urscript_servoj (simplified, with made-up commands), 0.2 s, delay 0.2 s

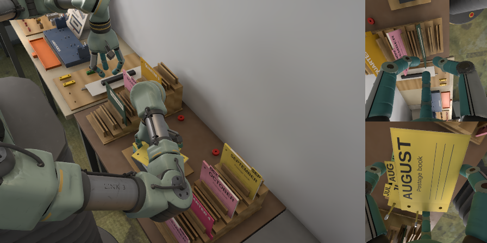R joints 49 14 -68 98 99 -138 -48, 441 -48 94, 4 -11 -99, -99 16 -5, 132, tips 0 -82 143, 63 36 146, -58 34 147. L joints 65 47 -62 120 131 -135 137, 427 229 255, 0 0 -100, -94 -33 0, 28, tips 0 23 146, 19 -11 146, -19 -11 147. Torso joints 482. Base. Camera 137 -542 870, 43 53 -73, 81 -58 5
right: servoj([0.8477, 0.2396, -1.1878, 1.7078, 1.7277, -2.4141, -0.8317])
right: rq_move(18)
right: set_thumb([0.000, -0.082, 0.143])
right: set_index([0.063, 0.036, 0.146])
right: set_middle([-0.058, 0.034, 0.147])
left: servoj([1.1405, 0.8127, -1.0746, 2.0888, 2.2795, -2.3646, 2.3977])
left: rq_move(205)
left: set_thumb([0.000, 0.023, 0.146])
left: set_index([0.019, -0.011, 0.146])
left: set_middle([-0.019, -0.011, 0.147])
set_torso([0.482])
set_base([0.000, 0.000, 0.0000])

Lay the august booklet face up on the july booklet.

right: servoj([0.8883, 0.2470, -1.1509, 1.6579, 1.7598, -2.3526, -0.6693])
right: rq_move(45)
right: set_thumb([0.000, -0.080, 0.144])
right: set_index([0.060, 0.033, 0.147])
right: set_middle([-0.055, 0.031, 0.147])
left: servoj([1.1409, 0.8129, -1.0749, 2.0896, 2.2800, -2.3646, 2.3983])
left: set_thumb([0.000, 0.022, 0.146])
left: set_index([0.019, -0.012, 0.147])
set_base([0.000, 0.000, -0.0002])
